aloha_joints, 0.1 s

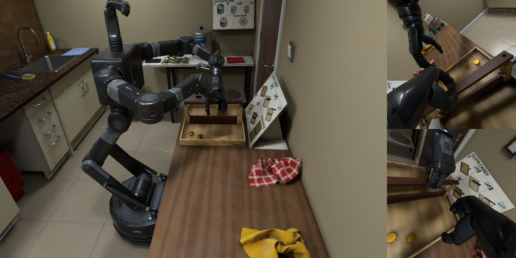R joints 87 44 -87 106 73 -56 25, 493 -97 183, 0 0 -100, 75 67 0, 60, tips 15 10 124, 21 84 125, 4 84 125, -12 85 122, -28 87 109. L joints 90 35 -95 88 115 -56 -46, 481 58 163, 1 0 -100, 0 100 0, 18, tips 16 -33 123, 23 -66 125, 7 -66 125, -10 -43 56, -22 -42 51. Torso joints 331. Base. Camera 540 -1289 833, -11 84 -54, 99 11 -4
[1.574, 0.605, -1.653, 1.536, 2.001, -0.972, -0.799, 0.19, 0.016, -0.033, 0.123, 0.023, -0.066, 0.125, 0.007, -0.066, 0.125, -0.010, -0.043, 0.056, -0.022, -0.042, 0.051, 1.524, 0.765, -1.526, 1.852, 1.273, -0.985, 0.433, 0.62, 0.015, 0.010, 0.124, 0.021, 0.084, 0.125, 0.004, 0.084, 0.125, -0.012, 0.085, 0.122, -0.028, 0.087, 0.109, 0.331, 0.000, 0.000, 0.000]

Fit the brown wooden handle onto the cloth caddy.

[1.571, 0.606, -1.654, 1.538, 1.997, -0.968, -0.799, 0.04, 0.019, -0.058, 0.113, 0.022, -0.051, 0.120, 0.006, -0.053, 0.120, -0.010, -0.044, 0.056, -0.021, -0.042, 0.051, 1.524, 0.765, -1.526, 1.852, 1.273, -0.985, 0.432, 0.62, 0.015, 0.010, 0.124, 0.021, 0.084, 0.125, 0.004, 0.084, 0.125, -0.012, 0.085, 0.122, -0.028, 0.086, 0.109, 0.331, 0.000, 0.000, 0.000]
